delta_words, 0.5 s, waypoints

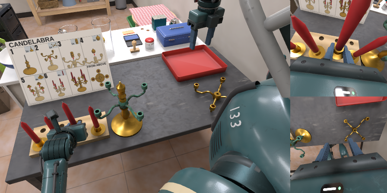R 196 338 607, 0 100 0, 91 0 41, 60. L -281 544 395, -19 57 80, 97 0 23, 27. Base. Camera 635, -2 71 70, 100 3 0

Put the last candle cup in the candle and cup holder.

R right 0 L down 22 close 27 B500500500
